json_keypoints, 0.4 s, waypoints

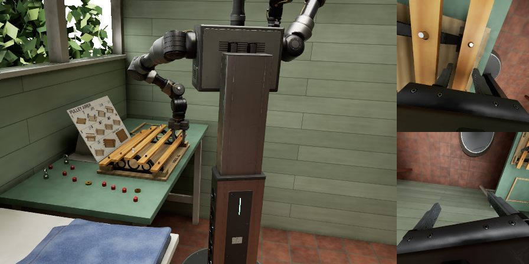R 430 -317 563, 0 0 -100, 0 100 0, 110. L 369 209 50, 3 -1 -100, -36 -93 0, 46. Base. Camera -1359 399 642, 94 -16 -30, -16 -99 3
{"right": {"points": [429.7, -317.6, 682.6, 429.6, -382.5, 562.6, 429.7, -252.5, 562.7]}, "left": {"points": [365.5, 210.3, 170.1, 357.6, 177.8, 50.2, 381.2, 239.9, 50.2]}, "base": [0.0, 0.0, 0.000]}

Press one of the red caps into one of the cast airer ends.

{"right": {"points": [428.3, -317.5, 683.0, 428.4, -382.4, 562.9, 428.4, -252.4, 563.0]}, "left": {"points": [366.6, 209.7, 195.1, 357.5, 177.9, 75.1, 381.2, 239.9, 75.2]}, "base": [-0.1, 0.0, 0.000]}
